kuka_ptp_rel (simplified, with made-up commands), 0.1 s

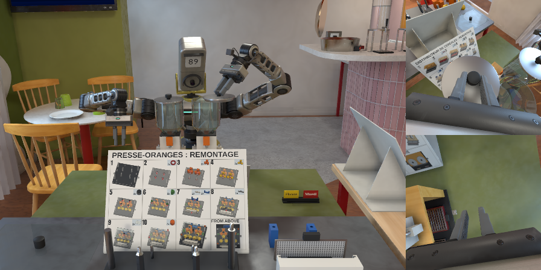R joints 129 75 -104 125 99 -93 49, 378 -300 221, 30 0 -96, 0 -100 0, 22. L joints 135 47 -90 86 125 -77 -7, 463 140 462, 43 -58 -69, -82 -57 -4, 27. Torso joints 234. Base. Camera 1909 116 762, -95 -3 -31, -3 100 -2

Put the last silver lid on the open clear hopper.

R: PTP_REL {A1 0.04, A2 -0.03, A3 0.03, A4 -0.07, A5 0.06, A6 -0.05, A7 -0.03}
L: PTP_REL {A1 0.06, A2 -1.08, A3 2.09, A4 -0.87, A5 4.20, A6 -2.35, A7 -3.01}
L: GRIP(17.9)
